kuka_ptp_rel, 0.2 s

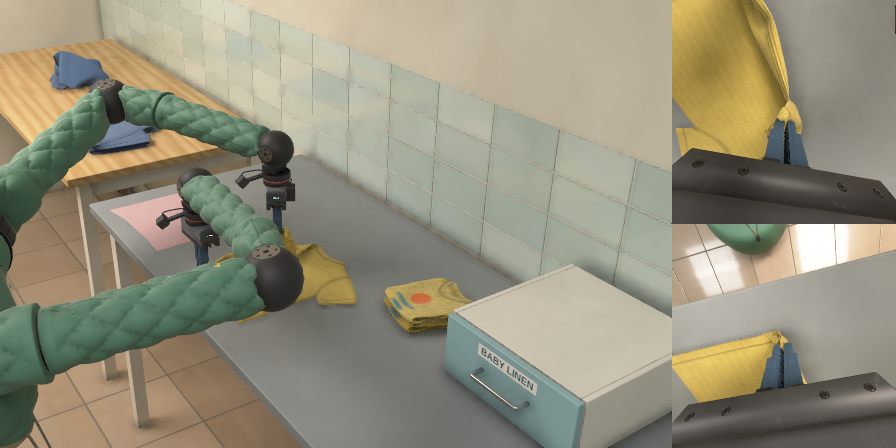R joints 98 3 -92 104 97 -87 84, 555 269 44, 0 -1 -100, -30 96 -1, 3. L joints 115 55 -112 106 103 -85 33, 752 324 94, 0 0 -100, 26 97 0, 4. Torso joints 464. Base. Camera 364 -1455 1020, 26 85 -45, 96 -29 1

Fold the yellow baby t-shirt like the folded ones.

R: PTP_REL {A1 -0.11, A2 0.60, A3 -0.09, A4 0.46, A5 -0.22, A6 0.10, A7 -0.11}
R: GRIP(5.5)
L: PTP_REL {A1 -0.83, A2 -1.50, A3 0.44, A4 -0.36, A5 -0.06, A6 0.53, A7 1.12}
L: GRIP(5.6)
